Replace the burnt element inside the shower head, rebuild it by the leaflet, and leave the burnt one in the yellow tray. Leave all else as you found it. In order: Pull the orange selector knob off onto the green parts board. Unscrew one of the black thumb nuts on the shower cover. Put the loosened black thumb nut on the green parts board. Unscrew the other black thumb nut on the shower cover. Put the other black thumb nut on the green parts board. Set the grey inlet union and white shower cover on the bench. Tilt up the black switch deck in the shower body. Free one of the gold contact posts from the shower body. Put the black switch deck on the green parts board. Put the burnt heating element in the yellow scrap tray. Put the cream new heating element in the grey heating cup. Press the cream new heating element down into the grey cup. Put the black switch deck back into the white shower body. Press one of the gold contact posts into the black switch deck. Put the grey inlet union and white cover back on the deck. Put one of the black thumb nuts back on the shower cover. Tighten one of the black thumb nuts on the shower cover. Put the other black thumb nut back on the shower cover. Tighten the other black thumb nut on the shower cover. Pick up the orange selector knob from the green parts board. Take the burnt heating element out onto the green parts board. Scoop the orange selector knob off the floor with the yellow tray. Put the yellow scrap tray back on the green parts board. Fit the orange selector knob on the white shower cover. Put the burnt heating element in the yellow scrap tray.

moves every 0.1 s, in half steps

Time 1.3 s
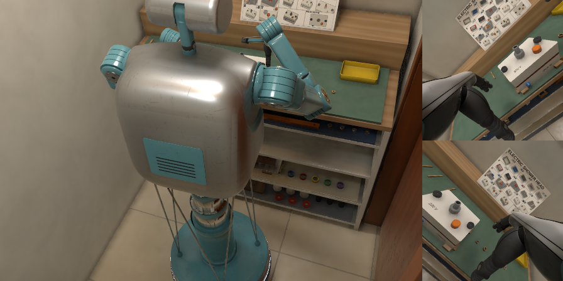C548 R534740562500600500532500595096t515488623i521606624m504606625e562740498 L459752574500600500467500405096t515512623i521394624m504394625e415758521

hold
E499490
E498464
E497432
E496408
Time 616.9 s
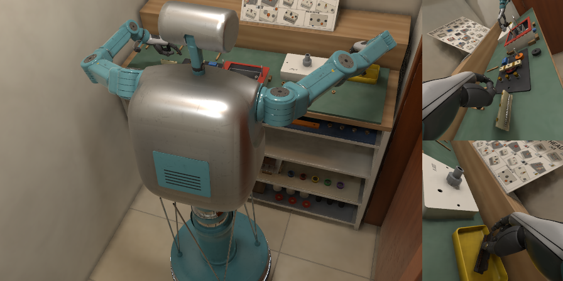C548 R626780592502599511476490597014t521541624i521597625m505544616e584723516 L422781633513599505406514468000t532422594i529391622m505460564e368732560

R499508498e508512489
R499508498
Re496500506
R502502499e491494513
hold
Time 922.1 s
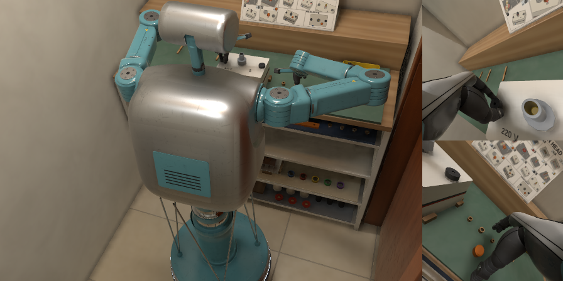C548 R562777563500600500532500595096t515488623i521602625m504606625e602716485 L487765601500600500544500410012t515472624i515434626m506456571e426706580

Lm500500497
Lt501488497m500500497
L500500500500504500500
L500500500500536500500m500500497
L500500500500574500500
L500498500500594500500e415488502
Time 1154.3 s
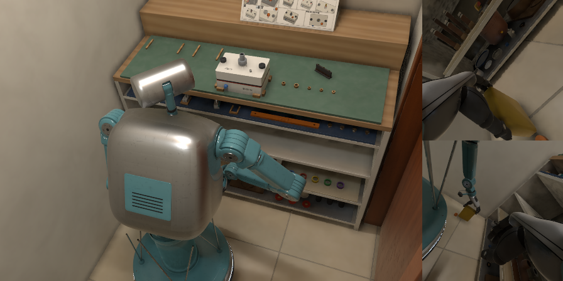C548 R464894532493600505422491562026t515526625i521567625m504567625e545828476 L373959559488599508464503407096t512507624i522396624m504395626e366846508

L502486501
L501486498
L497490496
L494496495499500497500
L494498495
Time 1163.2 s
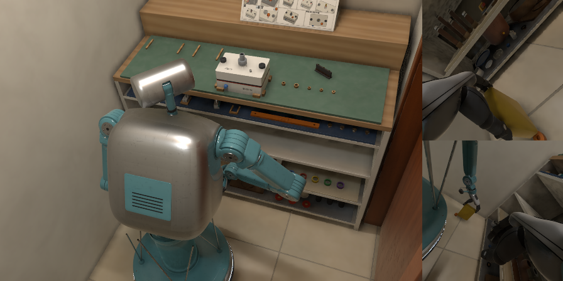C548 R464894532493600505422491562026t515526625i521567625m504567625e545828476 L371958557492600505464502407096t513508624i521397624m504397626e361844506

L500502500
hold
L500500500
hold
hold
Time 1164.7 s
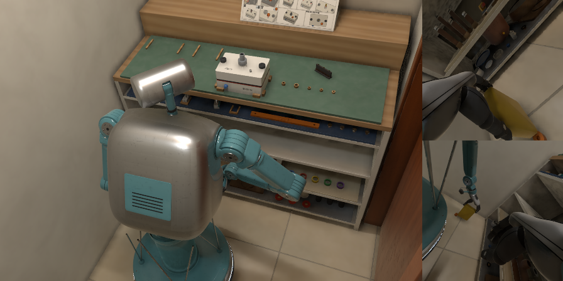C548 R464894532493600505422491562026t515526625i521567625m504567625e545828476 L371958558492600505464502407096t512508624i521397624m504396626e361844506

hold
hold
hold
hold
hold
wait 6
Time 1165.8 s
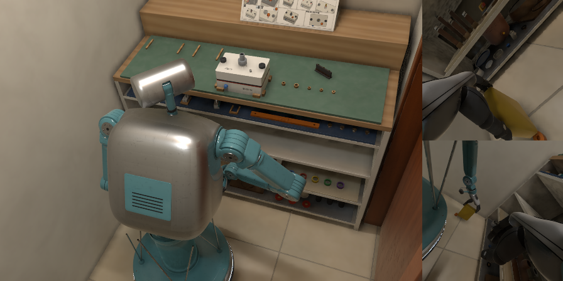C548 R464894532493600505422491562026t515526625i521567625m504567625e545828476 L371958558492600505464502407096t512508624i521397624m504396626e361844506

hold
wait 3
L501500503
hold
hold
L500502500
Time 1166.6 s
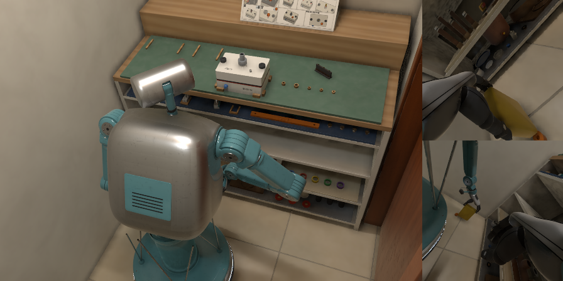C548 R464894532493600505422491562026t515526625i521567625m504567625e545828476 L371958558492600505464502407096t512507624i521397624m504396626e361844506

hold
hold
hold
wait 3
L500500500
hold
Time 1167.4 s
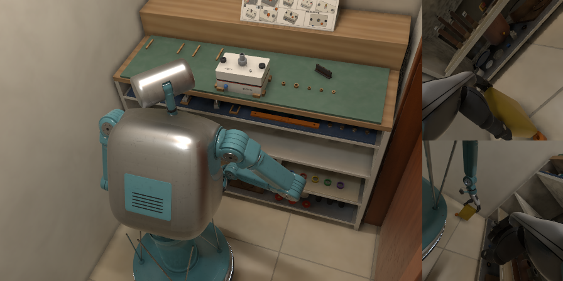C548 R464894532493600505422491562026t515526625i521567625m504567625e545828476 L371958558493600505464502407096t512507624i521397624m504396626e361844507

hold
hold
hold
hold
L500502500
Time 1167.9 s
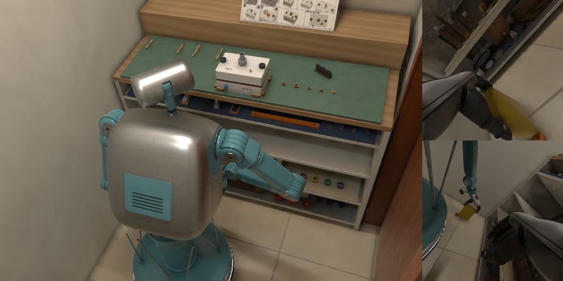C548 R464894532493600505422491562026t515526625i521567625m504567625e545828476 L371958558493600506464503407096t512507624i521397624m504396626e361844507

hold
hold
hold
hold
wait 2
L500500500
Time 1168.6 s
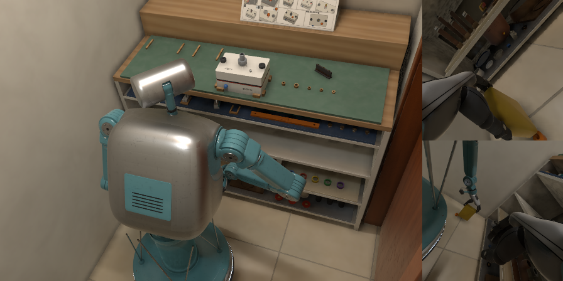C548 R464894532493600505422491562026t515526625i521567625m504567625e545828476 L371958558493600506464503407096t512507624i521397624m504396626e361845507

hold
hold
L500502500
hold
hold
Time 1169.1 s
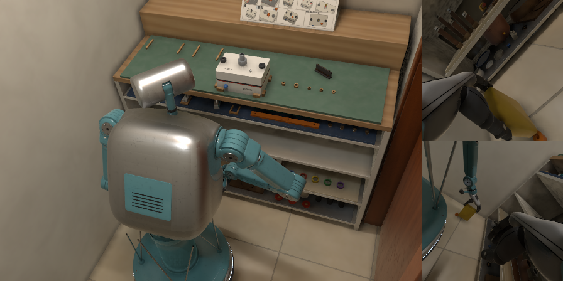C548 R464894532493600505422491562026t515526625i521567625m504567625e545828476 L371958559493600506464503407096t512507624i521397624m504396626e361845507

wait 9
L500500500
hold
L500502500
hold
hold
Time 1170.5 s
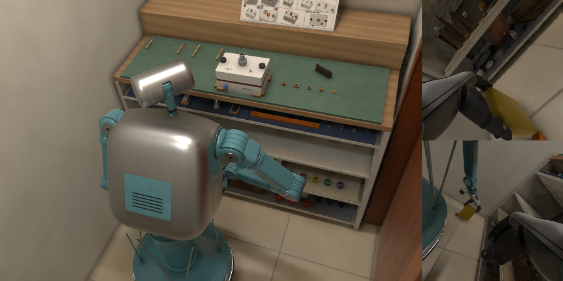C548 R464894532493600505422491562026t515526625i521567625m504567625e545828476 L371958559493600506464503407096t512507624i521397624m504396626e361845507

hold
hold
L500500500
hold
L500502500
hold
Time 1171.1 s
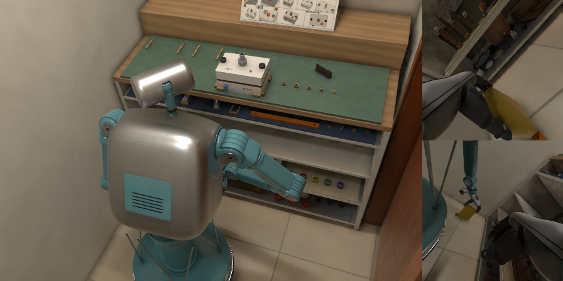C548 R464894532493600505422491562026t515526625i521567625m504567625e545828476 L371958559493600506464503407096t512507624i521396624m504396626e361845507

hold
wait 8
L500500500
hold
hold
L500502500
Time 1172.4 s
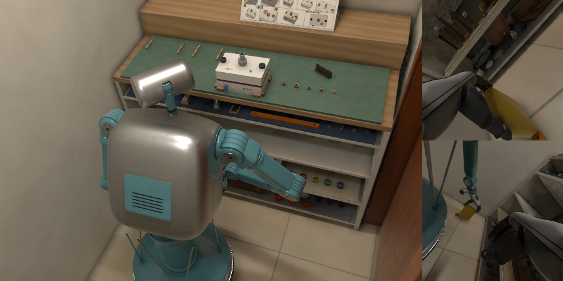C548 R464894532493600505422491562026t515526625i521567625m504567625e545828476 L371958559493600506464503407096t512507624i521396624m504396626e361845507

hold
hold
hold
hold
L501500503
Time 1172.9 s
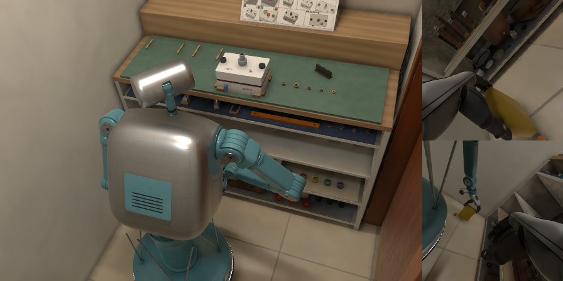C548 R464894532493600505422491562026t515526625i521567625m504567625e545828476 L371958559493600506464503407096t512507624i521397624m504396626e362845507

hold
hold
L500502500
hold
hold
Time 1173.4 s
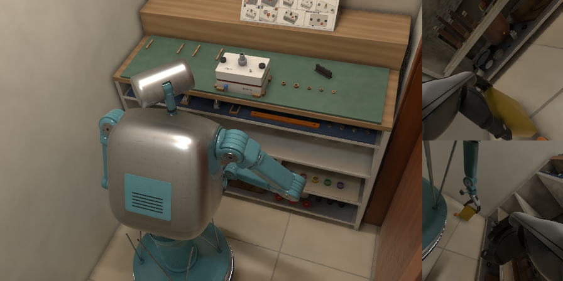C548 R464894532493600505422491562026t515526625i521567625m504567625e545828476 L372959559493600506464503407096t512507624i521397624m504396626e362845508

L500502500
hold
L500502500
hold
hold
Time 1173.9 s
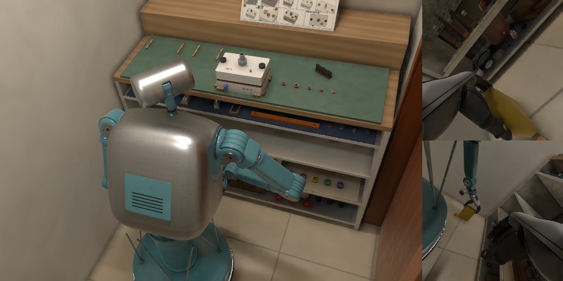C548 R464894532493600505422491562026t515526625i521567625m504567625e545828476 L372959559493600506464503407096t512507624i521397624m504396626e362845509

L500502500
hold
hold
hold
L502498501
L503494499
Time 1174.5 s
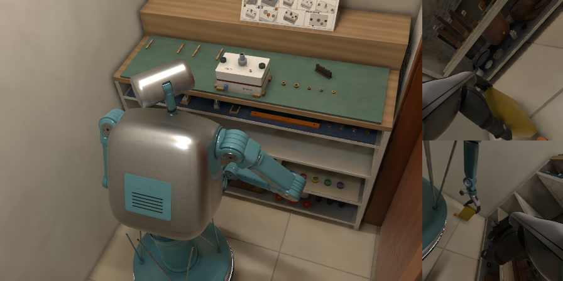C548 R464894532493600505422491562026t515526625i521567625m504567625e545828476 L372959559493600506464503407096t512507624i521397624m504396626e362845509

L501492498
L499490497
L500490500
L500492500
L497496496
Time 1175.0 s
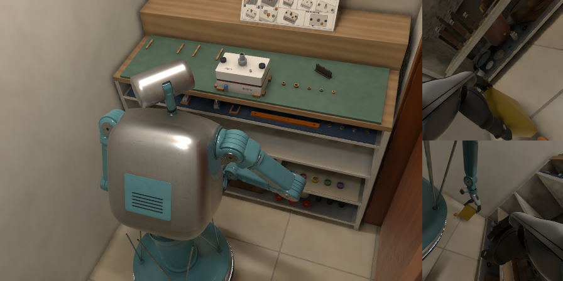C548 R464894532493600505422491562026t515526625i521567625m504567625e545828476 L372957559493600506464503407096t512507624i521397624m504396626e361844506

L495498491
L495500491503498499500
L496500489
L496502489502500501500
L499502488
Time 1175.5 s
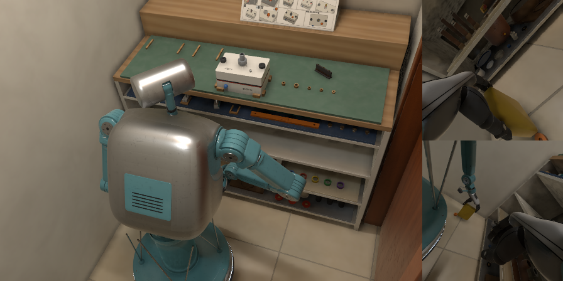C548 R464894532493600505422491562026t515526625i521567625m504567625e545828476 L371957556493599507465504406096t512507624i521397624m504396626e361844504

L498502490502500501500
L499500493
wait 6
L498500499
hold
L500502500
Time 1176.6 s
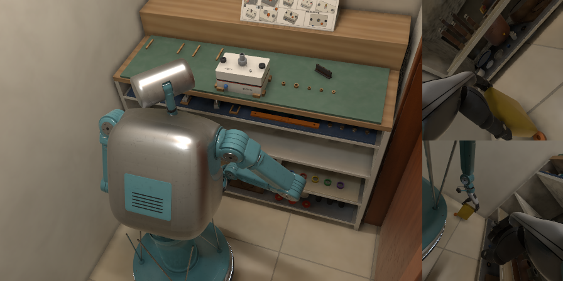C548 R464894532493600505422491562026t515526625i521567625m504567625e545828476 L370957555492599508465505406096t512507624i521397624m504396626e362844504

hold
L500502500
hold
hold
hold
L500502500
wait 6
L499500497
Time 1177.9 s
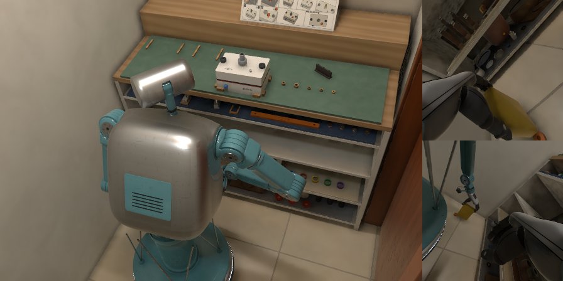C548 R464894532493600505422491562026t515526625i521567625m504567625e545828476 L371958555492599508465504406096t512507624i521396624m504396626e362844504

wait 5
L500502500
hold
hold
hold
L500500500
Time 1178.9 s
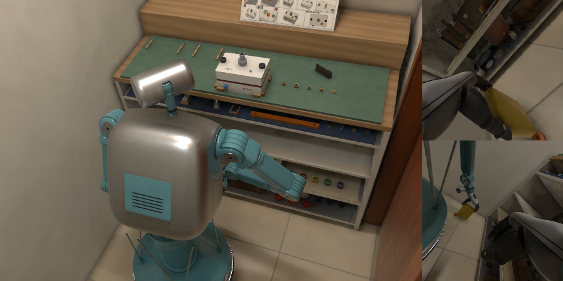C548 R464894532493600505422491562026t515526625i521567625m504567625e545828476 L370958555492599507465504406096t512507624i521397624m504396626e362844504

hold
hold
L501502503
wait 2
L500500500
hold
L499500502
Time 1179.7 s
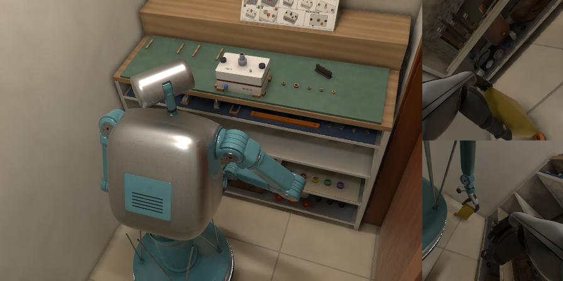C548 R464894532493600505422491562026t515526625i521567625m504567625e545828476 L371958555492599507465504406096t512507624i521397624m504396626e362844504

hold
L501500503
hold
hold
hold
hold
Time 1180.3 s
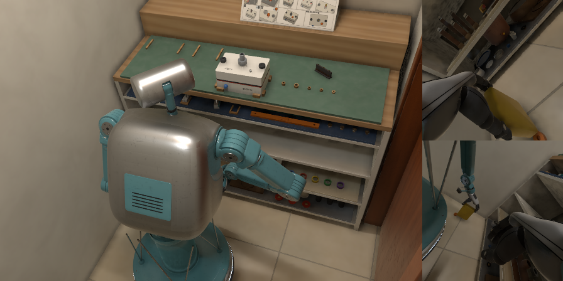C548 R464894532493600505422491562026t515526625i521567625m504567625e545828476 L371958555492599507465504406096t512507624i521397624m504396626e362844504

hold
L501500503
hold
hold
L500502500t500478503i500510502
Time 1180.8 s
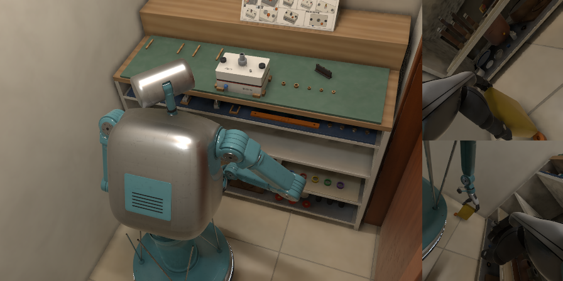C548 R464894532493600505422491562026t515526625i521567625m504567625e545828476 L371957556492599507465504406096t512507624i521397624m504396626e362844504

hold
hold
L500500500
hold
hold
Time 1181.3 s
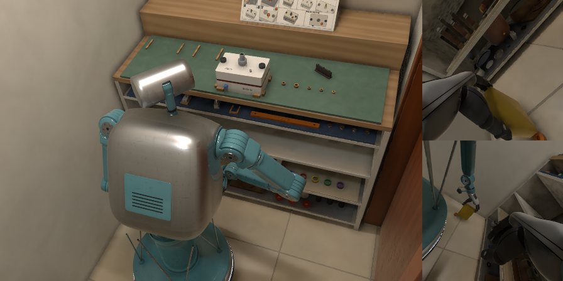C548 R464894532493600505422491562026t515526625i521567625m504567625e545828476 L371958556492599507465504406096t512507624i521397624m504396626e362844504

hold
hold
hold
hold
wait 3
L501500503
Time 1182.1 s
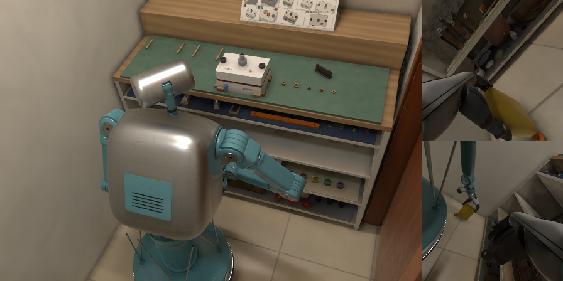C548 R464894532493600505422491562026t515526625i521567625m504567625e545828476 L371958556492599507465504406096t512507624i521397624m504396626e362844505

hold
hold
L500502500
Lt501478503
hold
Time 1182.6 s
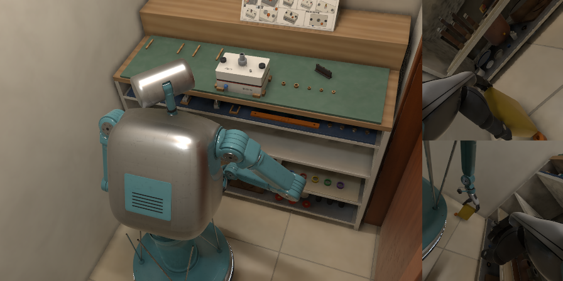C548 R464894532493600505422491562026t515526625i521567625m504567625e545828476 L371958556492599508465504406096t512507624i521397624m504396626e362844505

L500500500
hold
hold
hold
hold
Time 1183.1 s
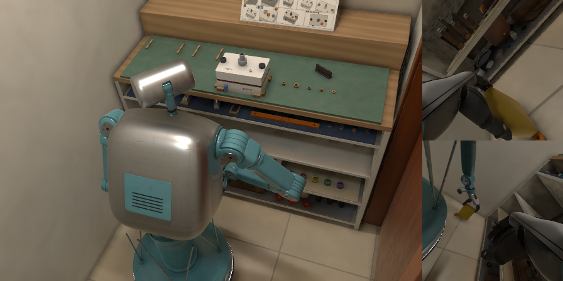C548 R464894532493600505422491562026t515526625i521567625m504567625e545828476 L371957556492599508465504406096t512507624i521397624m504396626e362844505

L500502500
hold
hold
L500500500
hold
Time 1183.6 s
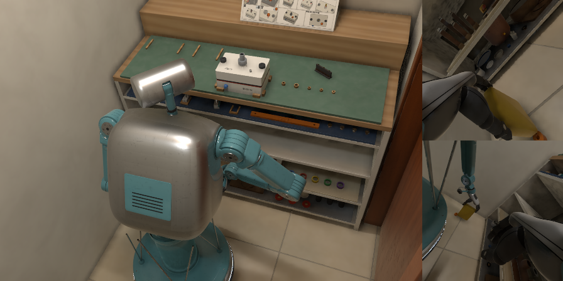C548 R464894532493600505422491562026t515526625i521567625m504567625e545828476 L371957556492599508465504406096t512507624i521397623m504396626e362844505

hold
hold
hold
hold
hold
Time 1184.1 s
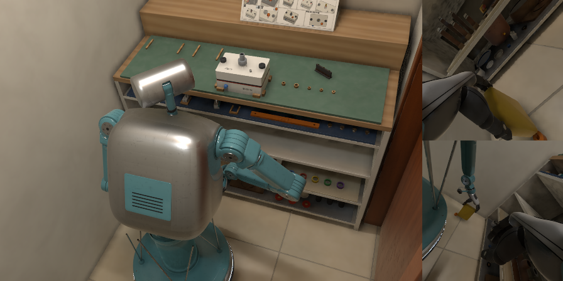C548 R464894532493600505422491562026t515526625i521567625m504567625e545828476 L371957556492599508465504406096t512507624i521397624m504396626e362844505

hold
hold
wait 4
L502502501
hold
L500500500
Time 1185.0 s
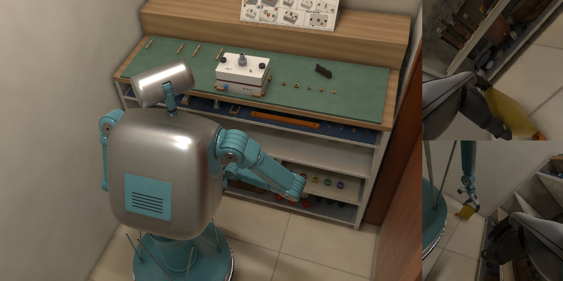C548 R464894532493600505422491562026t515526625i521567625m504567625e545828476 L371958557492599508465505406096t512507624i521397623m504396626e362844505

hold
hold
hold
hold
hold
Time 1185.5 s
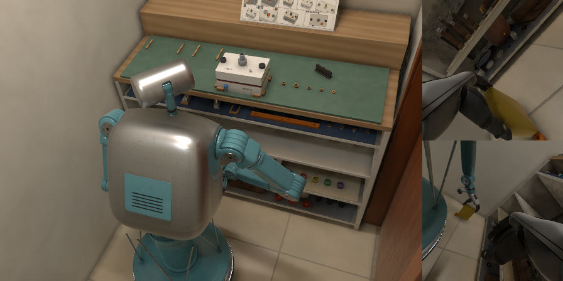C548 R464894532493600505422491562026t515526625i521567625m504567625e545828476 L371957556492599508465504406096t512507624i521397623m504396626e362844505

L501500503
hold
hold
L500500500
hold
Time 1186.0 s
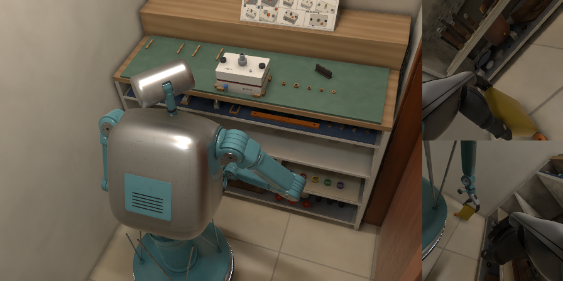C548 R464894532493600505422491562026t515526625i521567625m504567625e545828476 L371958557492599508465505406096t513507624i521397623m504396626e362844505

L500502500
hold
hold
hold
hold
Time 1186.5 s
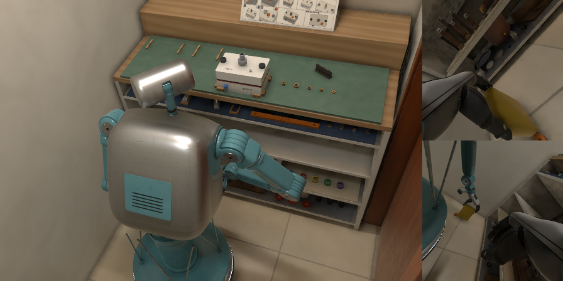C548 R464894532493600505422491562026t515526625i521567625m504567625e545828476 L371958557492599508465505406096t513507624i521396623m504396626e362844505

hold
hold
hold
L500498500
L500496500
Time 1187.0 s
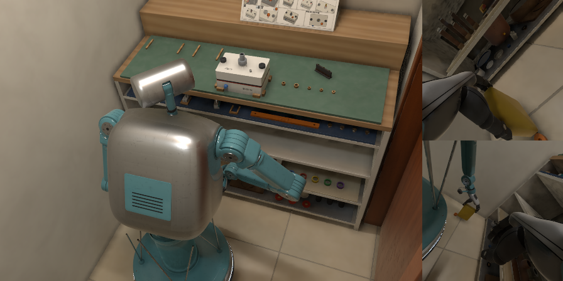C548 R464894532493600505422491562026t515526625i521567625m504567625e545828476 L371957557492599507465504406096t513507624i521397623m504396626e362844505

L501494503
hold
hold
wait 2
L498500499
L496500498
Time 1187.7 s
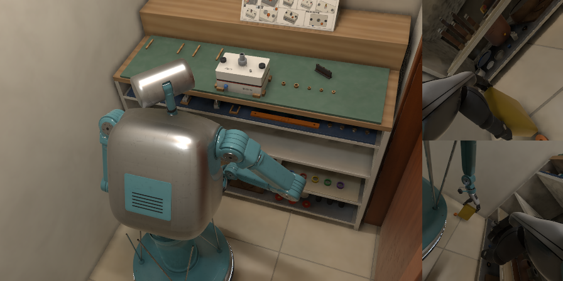C548 R464894532493600505422491562026t515526625i521567625m504567625e545828476 L371957557492599508465505406096t513507624i521397623m504396626e362844504

L495500496
L496500494497500501500
L496500494
L495500496
hold
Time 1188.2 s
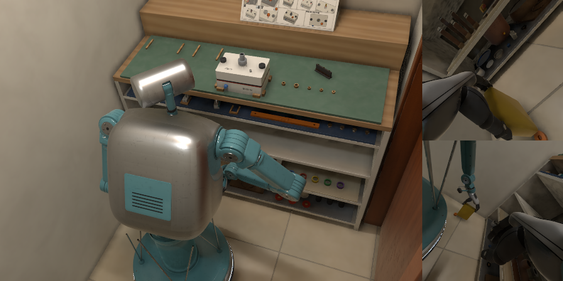C548 R464894532493600505422491562026t515526625i521567625m504567625e545828476 L370957556492599507465503406096t513507624i521397623m504396626e361844504

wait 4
L501500498
hold
L501502498
hold
L500502500
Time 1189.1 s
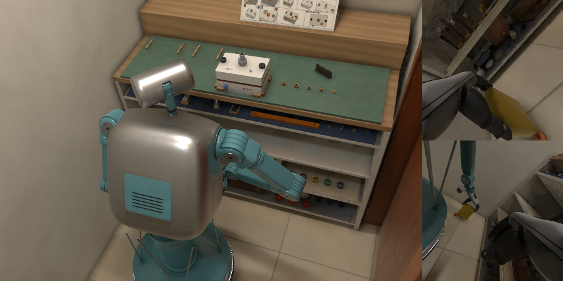C548 R464894532493600505422491562026t515526625i521567625m504567625e545828476 L370957555492599507465503406096t513507624i521397623m504396626e361844504

hold
L501502498
hold
hold
L498502499
L501502498
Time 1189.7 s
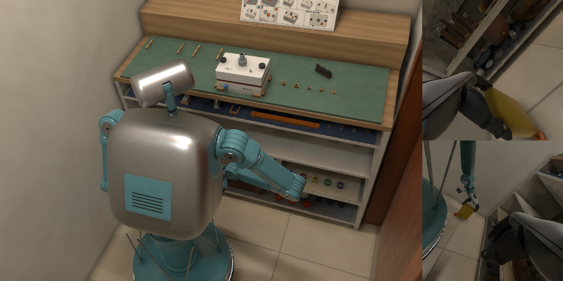C548 R464894532493600505422491562026t515526625i521567625m504567625e545828476 L370958555492599507465503406096t513507624i521396623m504396626e362844504

L501502498
hold
L498502499
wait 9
L500500500
hold
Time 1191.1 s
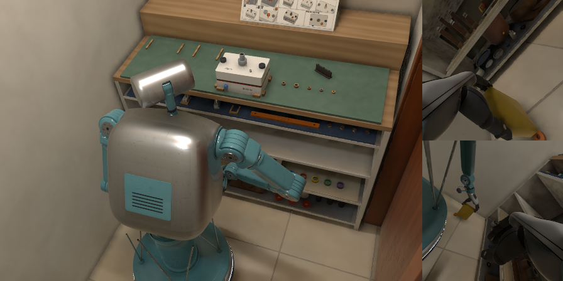C548 R464894532493600505422491562026t515526625i521567625m504567625e545828476 L370958555492599506465503406096t513507624i521396623m504396626e362844504

hold
L500502500
hold
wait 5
L500500500
hold
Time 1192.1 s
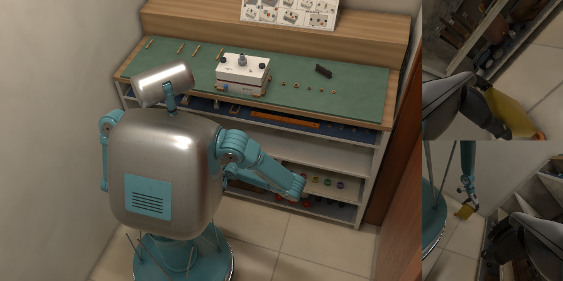C548 R464894532493600505422491562026t515526625i521567625m504567625e545828476 L370958555492599506465503406096t513507624i521397623m504396626e362844504

hold
L499502502
hold
hold
L502500501
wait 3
L501502503
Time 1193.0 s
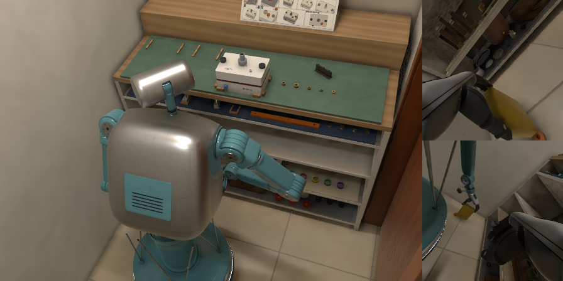C548 R464894532493600505422491562026t515526625i521567625m504567625e545828476 L370958555492599506465503406096t513507624i521397624m504396626e362844504

hold
hold
hold
L499500502
hold
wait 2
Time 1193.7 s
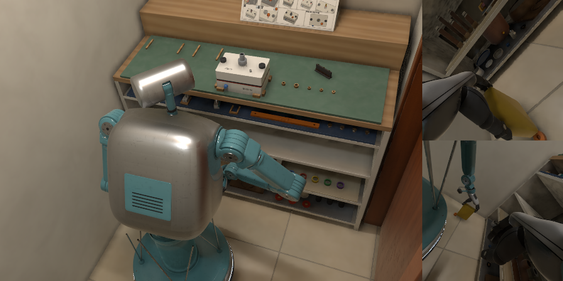C548 R464894532493600505422491562026t515526625i521567625m504567625e545828476 L370958556492599506465503406096t513507624i521397624m504396626e362844505

hold
hold
hold
hold
hold
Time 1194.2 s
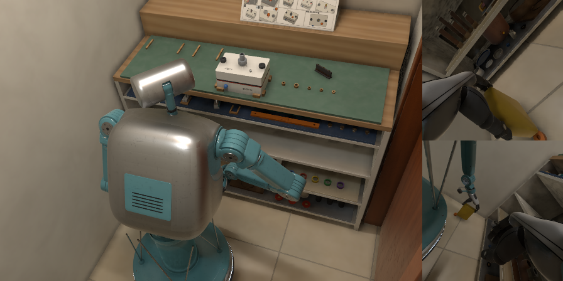C548 R464894532493600505422491562026t515526625i521567625m504567625e545828476 L370958556492599506465503406096t513507624i521397624m504396626e362844505

hold
L502502501
hold
L501500503
hold
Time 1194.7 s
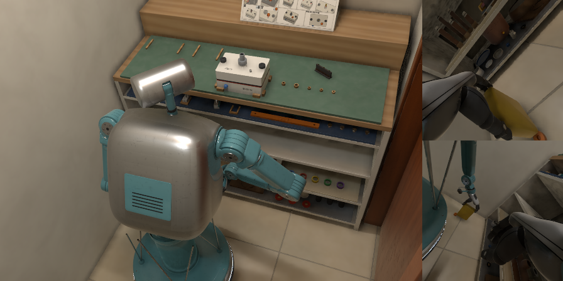C548 R464894532493600505422491562026t515526625i521567625m504567625e545828476 L371958556492599506465502406096t513507624i521397624m504396626e362844505

hold
hold
hold
hold
hold
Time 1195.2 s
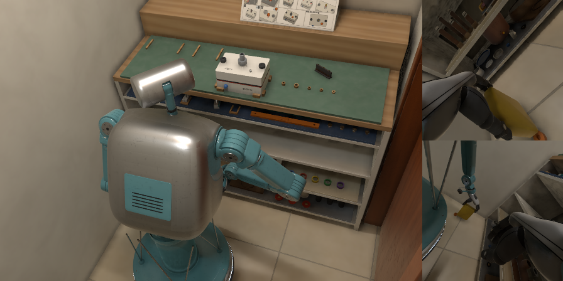C548 R464894532493600505422491562026t515526625i521567625m504567625e545828476 L371958556492599506465503406096t513507624i521397624m504396626e362844505

L501502503
hold
L502500501
L500500500
hold
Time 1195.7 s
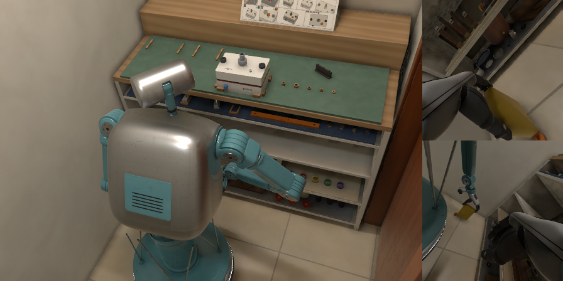C548 R464894532493600505422491562026t515526625i521567625m504567625e545828476 L371958556492599506465503406096t513507624i521397624m504396626e362844505

hold
hold
hold
L501500503
hold
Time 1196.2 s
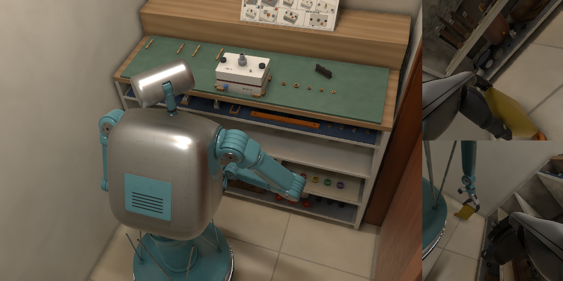C548 R464894532493600505422491562026t515526625i521567625m504567625e545828476 L371958557492599506465503406096t513507624i521397624m504396626e362844505

hold
L500502500
hold
Li499509502m501515501
hold
